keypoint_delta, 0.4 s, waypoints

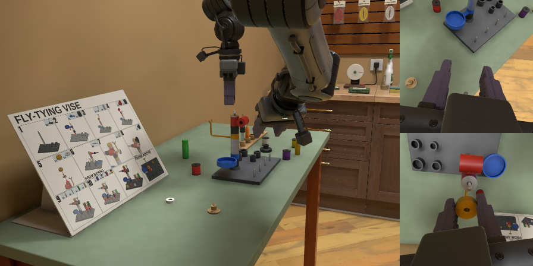R 85 194 1177, 0 100 0, -17 0 -99, 29. L 155 226 912, -17 64 75, 98 0 22, 42. Base. Camera 424, -1 24 97, 100 3 0

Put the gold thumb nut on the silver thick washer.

R512509493494501470506501527 L500500500 B500500500
